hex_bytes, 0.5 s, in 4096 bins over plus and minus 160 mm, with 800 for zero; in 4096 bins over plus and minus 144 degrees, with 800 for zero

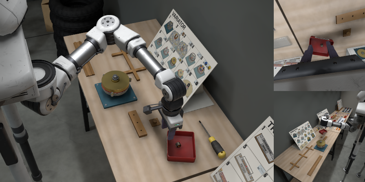R 141 1009 769, 0 100 0, -35 0 94, 46. Base. Camera 1982, 2 72 70, 100 -3 0

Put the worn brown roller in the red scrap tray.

done
